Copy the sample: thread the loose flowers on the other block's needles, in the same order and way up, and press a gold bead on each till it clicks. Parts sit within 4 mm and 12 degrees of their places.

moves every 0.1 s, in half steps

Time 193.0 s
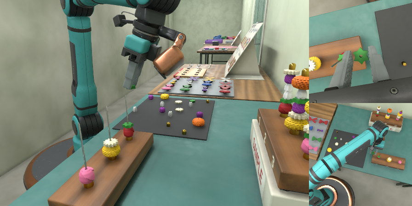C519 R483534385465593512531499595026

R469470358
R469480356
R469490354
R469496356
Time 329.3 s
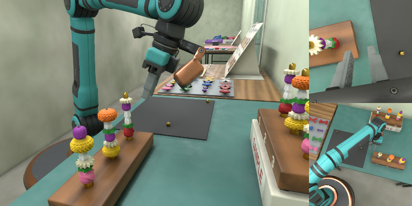C519 R495544390464593511531501595024

R565592595
R563590593
R556580584
R545564569
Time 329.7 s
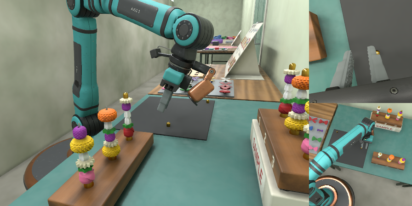C519 R505559404464592511531501595024

R530544550
R516526529
R507510516
hold
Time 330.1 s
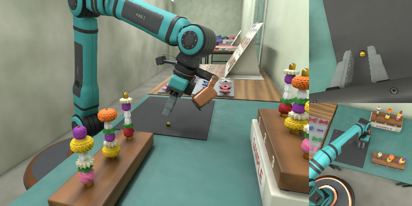C519 R508563409464593511531500595024

hold
R500498502
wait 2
R500510500
R500524500
R500534500
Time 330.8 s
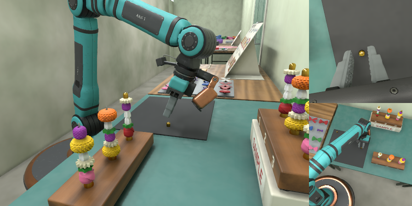C519 R509565409464593511531500595024

R500538500
R500532500
R498526502500500500497
R498518502500500500496
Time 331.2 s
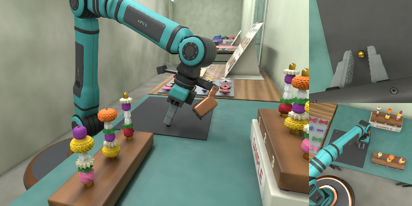C519 R509571408464593512531500595021

R498510502
R498504502500500500497
hold
R498498502500500498497
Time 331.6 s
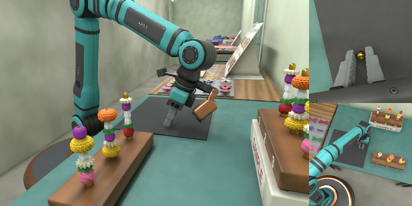C519 R509572408464593512531500595017

hold
R500496502500500500497
hold
hold
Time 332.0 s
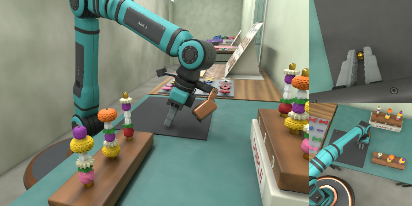C519 R509572408464593512531500595012

hold
hold
R498472500498500498494
R496444498
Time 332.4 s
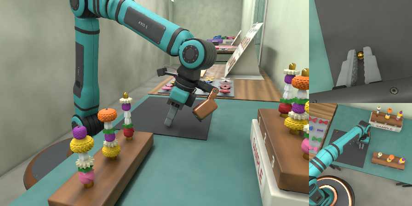C519 R509571408464593511531500595012

R489408485
R479392465500500500500
R465394436
R453406415
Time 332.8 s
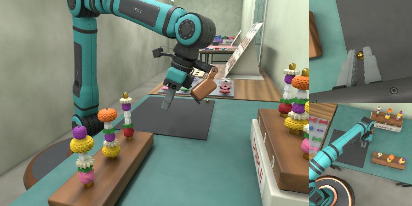C519 R506555402465593511531500595012

R444416400
R442420394
R442422392
R442422390
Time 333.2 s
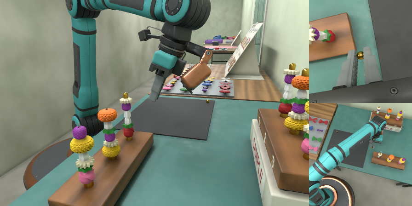C519 R497543385465593512531500595012

R439428388
R437434386
R437448386
R439460388
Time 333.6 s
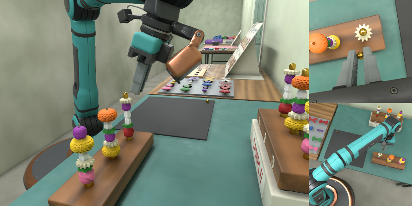C519 R488533367465593512531500595012

R449478404
R458488425
R472496454
R484496477
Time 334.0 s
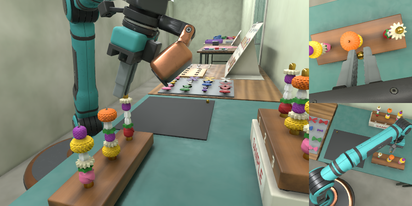C519 R482531354465593512531500595012

hold
hold
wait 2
R484500499
R470502496
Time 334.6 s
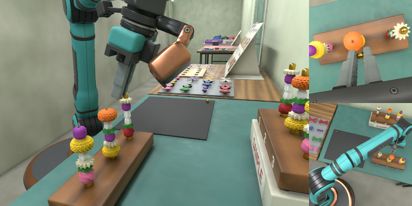C519 R481531354464593511531500595012

R460504495
R462504497
R474506500
R484508501
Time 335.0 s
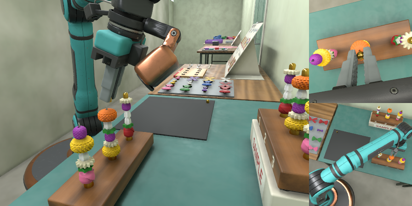C519 R475532353464593511531500595012

R492510501
R496512500
R498512502
R498512502
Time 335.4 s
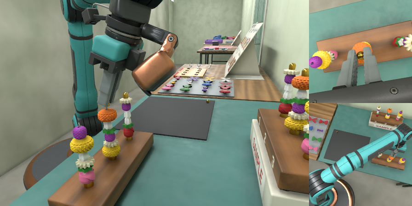C519 R475534352464593511531500595012

R498512502
R498512502
R498510502
R498508502
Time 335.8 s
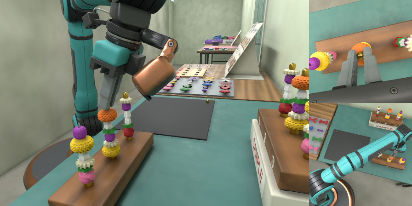C519 R475536353464593511531500595012

hold
hold
R498502502
R498496502
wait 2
